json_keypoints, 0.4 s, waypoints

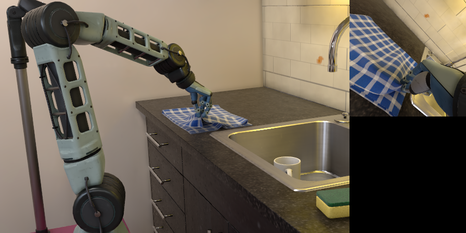R 644 175 965, 0 0 -100, 100 2 0, 0, tips 11 31 106, 21 40 105, 6 43 106, -8 35 47, -18 35 43. Camera 120 -1283 1328, 28 93 -23, 95 -30 -6
{"arm": {"points": [644.4, 175.7, 1084.6, 634.2, 175.2, 964.6, 654.2, 175.7, 964.6], "thumb": [11.1, 30.7, 105.7], "index": [20.6, 40.3, 105.0], "middle": [6.0, 43.1, 106.3], "ring": [-8.0, 35.0, 47.4], "little": [-18.2, 34.9, 42.6]}}

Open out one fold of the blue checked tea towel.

{"arm": {"points": [645.1, 180.3, 1094.3, 634.7, 180.9, 974.4, 654.7, 181.5, 974.3], "thumb": [14.1, 48.7, 99.0], "index": [17.4, 32.1, 101.3], "middle": [4.1, 34.9, 101.6], "ring": [-9.0, 35.9, 46.5], "little": [-17.7, 34.1, 43.2]}}
